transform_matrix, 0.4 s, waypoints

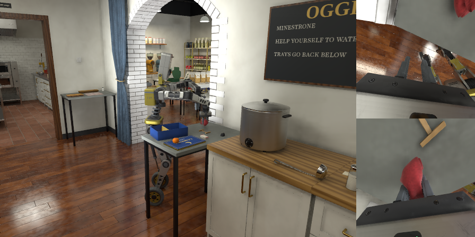R 485 -88 55, -4 12 -99, -96 -28 0, 27. L 399 139 149, 0 0 -100, -59 -81 0, 30. Base. Camera 469 -2540 743, -10 96 -25, 99 10 0
right matrix: 0.275 -0.961 -0.035 0.485 -0.953 -0.277 0.123 -0.088 -0.128 0.000 -0.992 0.055; gripper: 0.027
left matrix: 0.806 -0.592 -0.004 0.399 -0.592 -0.806 0.002 0.139 -0.004 0.001 -1.000 0.149; gripper: 0.030
base: 0.000 0.000 0.000

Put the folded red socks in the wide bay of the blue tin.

right matrix: 0.291 -0.956 -0.040 0.471 -0.946 -0.294 0.134 -0.100 -0.140 -0.001 -0.990 0.114; gripper: 0.024
left matrix: 0.806 -0.592 -0.003 0.399 -0.592 -0.806 0.002 0.139 -0.004 0.001 -1.000 0.149
